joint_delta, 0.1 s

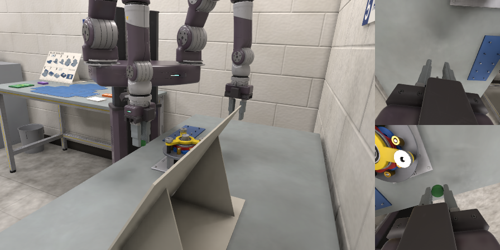R joints -13 18 56 103 -3 3 -13, 320 -129 97, 2 0 -100, 49 -87 1, 31. L joints 15 18 40 115 0 8 -75, 320 258 144, -1 0 -100, -87 -50 1, 31. Torso joints 803. Base. Camera 1067 -377 409, -83 47 -31, 48 88 4

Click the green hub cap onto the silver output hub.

R421468438505526594557470 L500501499498501502499500 B500500500
